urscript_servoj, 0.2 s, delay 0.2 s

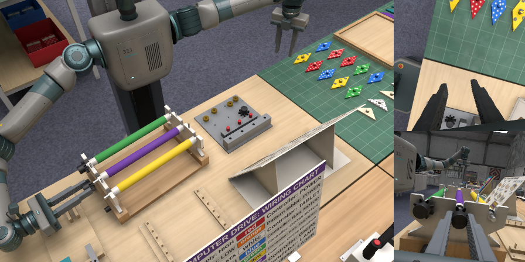R joints 51 67 -53 71 -14 99 -95, 529 -399 974, -15 99 0, 99 15 0, 28. L joints 116 83 -84 117 109 -116 -21, 397 498 1060, 0 0 -100, 87 50 0, 45. Torso joints 605. Base. Camera 1224 -318 1902, -58 28 -76, 49 87 -6
servoj([0.8840, 1.1652, -0.9321, 1.2417, -0.2516, 1.7219, -1.6606]) # right
rq_move(199) # right
servoj([2.0185, 1.4491, -1.4578, 2.0495, 1.9007, -2.0319, -0.3687]) # left
rq_move(165) # left
set_torso([0.605])
set_base([0.000, 0.000, 0.0000])

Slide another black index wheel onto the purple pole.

servoj([0.8769, 1.1688, -0.9299, 1.2696, -0.2496, 1.6980, -1.6585]) # right
rq_move(254) # right
set_base([0.000, 0.000, 0.0003])
